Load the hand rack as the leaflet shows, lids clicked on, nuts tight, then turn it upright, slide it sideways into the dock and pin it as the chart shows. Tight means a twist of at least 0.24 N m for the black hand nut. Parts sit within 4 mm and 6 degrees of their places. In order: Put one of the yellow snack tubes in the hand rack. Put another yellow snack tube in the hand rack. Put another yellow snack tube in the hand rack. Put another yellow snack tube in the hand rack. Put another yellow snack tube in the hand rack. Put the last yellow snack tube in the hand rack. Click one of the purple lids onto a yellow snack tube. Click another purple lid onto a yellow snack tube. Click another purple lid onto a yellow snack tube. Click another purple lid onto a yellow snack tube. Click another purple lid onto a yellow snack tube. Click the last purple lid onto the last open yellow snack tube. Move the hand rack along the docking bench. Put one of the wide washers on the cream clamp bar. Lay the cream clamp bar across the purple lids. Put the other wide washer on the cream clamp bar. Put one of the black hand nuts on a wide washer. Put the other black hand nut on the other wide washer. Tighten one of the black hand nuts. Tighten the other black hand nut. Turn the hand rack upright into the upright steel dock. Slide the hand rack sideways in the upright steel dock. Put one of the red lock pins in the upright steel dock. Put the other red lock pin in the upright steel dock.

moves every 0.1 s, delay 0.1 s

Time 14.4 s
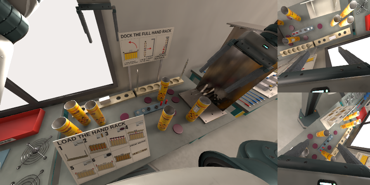C547 R578566328451587493422461549128e659547274 L453544387500600500402500480128e414507317

R463503497497497499500e486507539 Le504502501
R462501495497497497500e483503541
R464501495498497496500e484498537
R466500494498497495500e483493536
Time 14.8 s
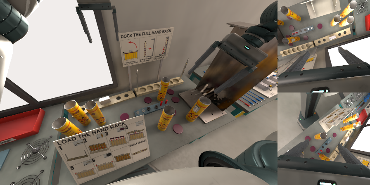C547 R565567327454588488420464548128e654550289 L453544387500600500402500480128e414506317

R468499493499497495500e483491534
R471498492499498494500e481486533
R473497492500498493500e482485531
R475497492500499493500e480480529
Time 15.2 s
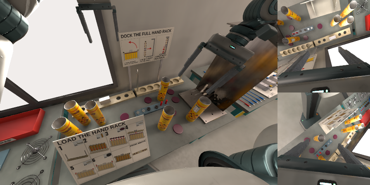C547 R556567325460591486416471546128e648546300 L453544387500600500402500480128e414506317

R477497492501499492500e482479526
R480497491502499492500e482478523
R482497491502499491500e482477522
R485497491502500491500e481474519
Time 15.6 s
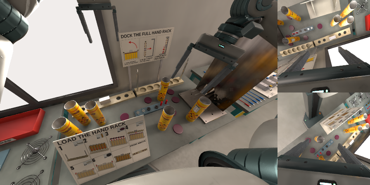C547 R549567323469594487413478545128e643538308 L453544387500600500402500480128e414506317

R487497492502501491500e482473516
R489497493503501491500e483472513
R490497493504501491500e485473511
R492497493504502491500e484473510
